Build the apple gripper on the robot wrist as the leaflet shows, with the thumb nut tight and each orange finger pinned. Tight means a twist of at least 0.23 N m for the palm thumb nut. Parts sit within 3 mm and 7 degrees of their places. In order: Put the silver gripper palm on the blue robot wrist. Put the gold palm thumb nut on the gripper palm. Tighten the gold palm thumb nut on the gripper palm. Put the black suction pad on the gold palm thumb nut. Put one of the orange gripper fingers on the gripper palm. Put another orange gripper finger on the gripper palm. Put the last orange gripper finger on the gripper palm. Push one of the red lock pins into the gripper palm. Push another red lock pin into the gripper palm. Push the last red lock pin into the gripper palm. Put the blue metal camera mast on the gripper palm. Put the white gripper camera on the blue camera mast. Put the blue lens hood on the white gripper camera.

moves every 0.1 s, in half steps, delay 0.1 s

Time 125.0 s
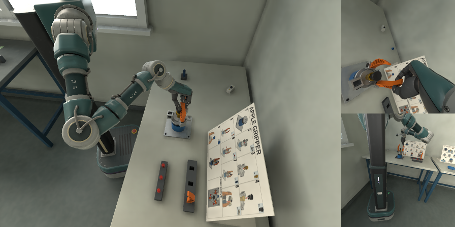C553 R510662382511594467594502535005t515532624i516559626m507545563r490543556l478541551e429626326

R499500501
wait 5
R499500501
hold
hold
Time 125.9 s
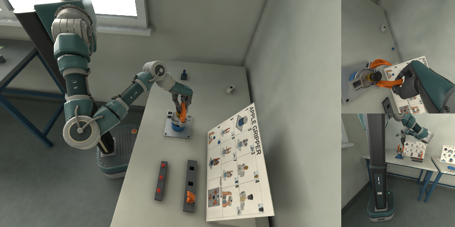C553 R510663382511594467594502535005t515532624i516559626m507545563r490543556l478541551e429626326

R499498501
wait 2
R497500503499502499500
hold
R497504503
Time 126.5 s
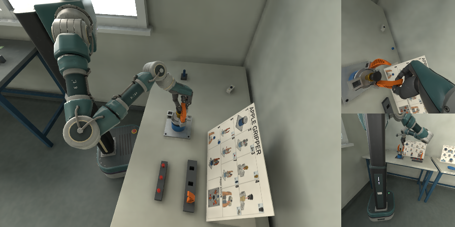C553 R510663382511593466594501535005t515532624i516559626m507545563r490543556l478541551e429626327

R499508501
R499510501
R497510503
R497510503
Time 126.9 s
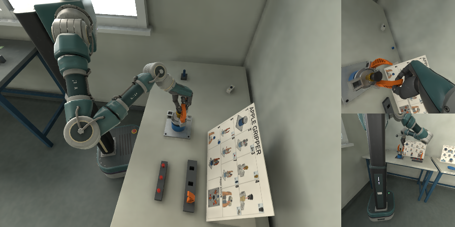C553 R510665382511593466594501534005t515532624i516559626m507545563r490543556l478541551e428627327

R497510503
R497510503
R497510503
R499510501
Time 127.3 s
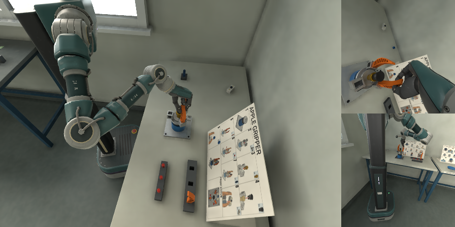C553 R510667382511593466594501534005t515532624i516559626m507545563r490543556l478541551e428628327

R499510501
R497508503
hold
hold
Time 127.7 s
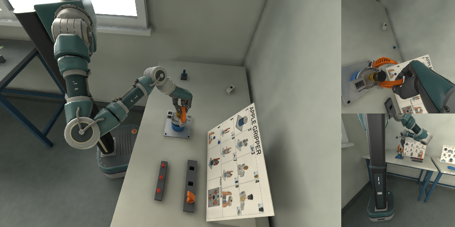C553 R510669382511593466594501534005t515532624i516559626m507545563r490543556l478541551e427629328

hold
Rt501505499i501495499
R497502500t500501500i500499500
Rt500499500i500501500
Rt500498500i500502500
R497500503501500501500t500498500i500502500
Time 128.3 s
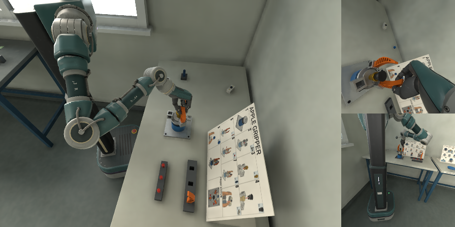C553 R510669382511593466594501534007t515530625i516560626m507545563r490543556l478541551e427629328

R497496503t500497500i499503500
R497472506501500499500t500493500i499508500m500500502r500498502l500499502
R499452501501506499500t500490500i499512500m500501504r500498506l500499503
R498460472504526496500t500493500m500499505r500500505l501497504
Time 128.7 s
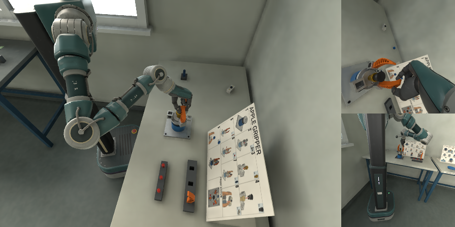C553 R510664382511594467594501533018t515524625i515568626m507545565r490541558l478541553e428628327

R501480439508546494500m499498508r500500503l501499505
R503498422508554494500m499498507r500500502
R507510420507556493500m500500502r500500502l500501503
R508514419507556493500m500500502r500500502l500500502
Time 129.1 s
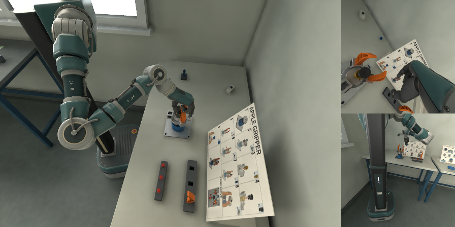C553 R511663367504595471600495496023t514520625i515574626m506543573r490541563l479539558e423630327

R507514417508558491500r500500502
R505514416508558491500m500500502r500500502
R504514418507556493500
R502512419507556493500r500499501e498520514
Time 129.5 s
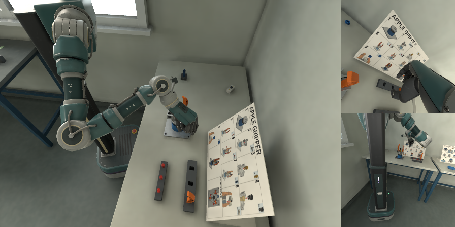C553 R512666351498597476591492460023t515520625i515574626m506543574r490541565l478539559e420635330

R502512419507556493500r500499501e504518514
R504514418508556494500e509520516
R505516416509556492500e517520517
R507514417507558493500e524516516
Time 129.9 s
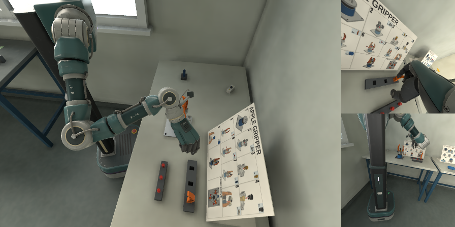C553 R513669333495599484566492425023t515520625i515574626m506543574r490540566l478539559e420639333

R507510417507556493500
R508508419507556493500
R507510417507556493500
R505510416507556493500
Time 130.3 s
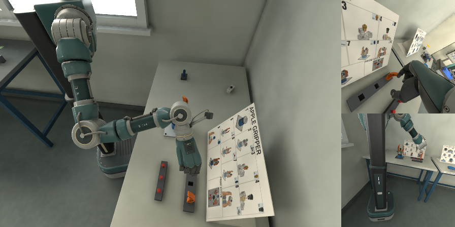C553 R515672312496600494523495403023t515520625i515574626m506543574r490540566l478539559e429643338

R502512416507554493500
R500516431507546493500
R499518451504534496500
R499516475500518497500
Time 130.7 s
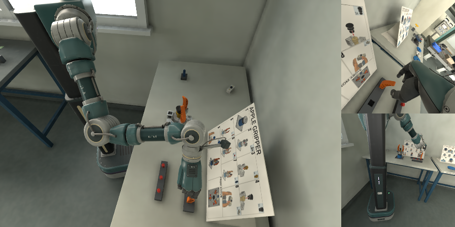C553 R516676297499600501489501401023t515520625i515574626m506543574r490540566l478539559e438642340

R497512492499506499500
R496506502
hold
hold
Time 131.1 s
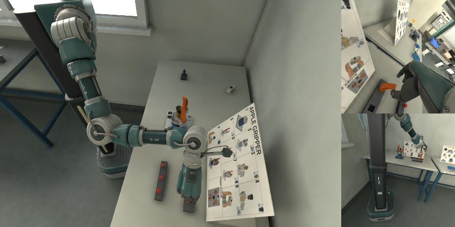C553 R516678296500600500486500401023t515520625i515574626m506543574r490540566l478539559e438642341

hold
R499524501500502500500t500506500i500492500e501500501
R499548504500504500500
R499550504t500506500i500492500
R497538503500502497500t501505500i501492500
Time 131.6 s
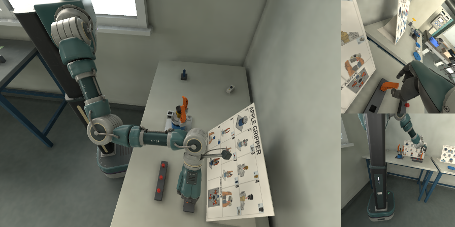C553 R516685296499600500484500401015t515525625i515567626m507543574r490540566l478539559e439644342

R496524502t500505500i501492500
R496512499t500505499i501492499
R497504500t500505499i501492499
Rt500501500i500497500
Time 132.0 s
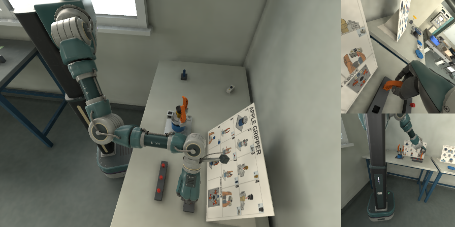C553 R516690296500600500484500401006t515530625i516559626m507543574r490540566l478539559e438645343

Rt501505499i501494498m500500499r500500499
Rt501509497i502490496m500500497r500500497l501500498
Rt501510497
Rt500510497m500500497r500500497l501501497
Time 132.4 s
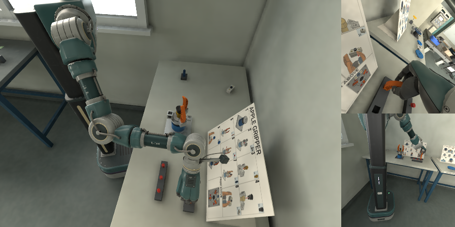C553 R516690296500600500484500401005t515530624i516557626m507543573r490540565l479539559e438645343

Rm500500497r500500497
Rm500500497l500500498
Rt501509498m500500497r500500497l500500498
hold
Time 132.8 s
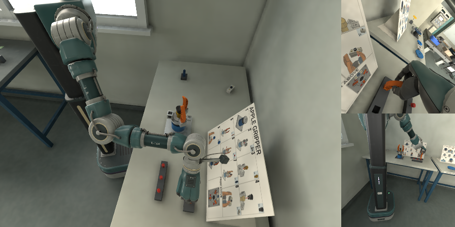C553 R516690296500600500484500401005t515531624i516557625m507544568r490540560l479540554e438645343

Rm500500497r500501497l500501498
R497490500
R496482499m500500497r500501498l500501498
R494470500
R495462503500498500500
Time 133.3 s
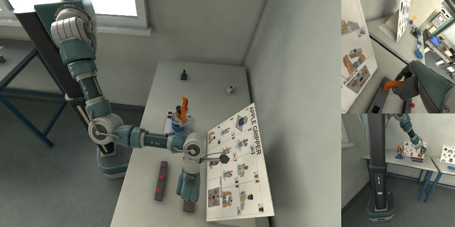C553 R516688296500600500484500401005t515531624i516557625m507544565r490541557l478541552e438644343

R492448517500486500500t502510498m500501498r499501499l500501499
R489440533500472500500
R488448546499458501500
R489460554499446501500r500502499e448492477
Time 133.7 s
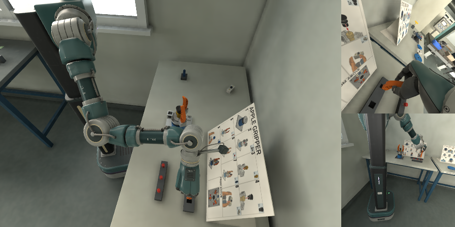C553 R514677300500600500498500400005t515531625i516557625m507545563r490542556l478542551e431643339

R486466560501442501500e442492478
R484466563501442501500e444492482
R485464562500442500500e448490483
R485462559500442500500
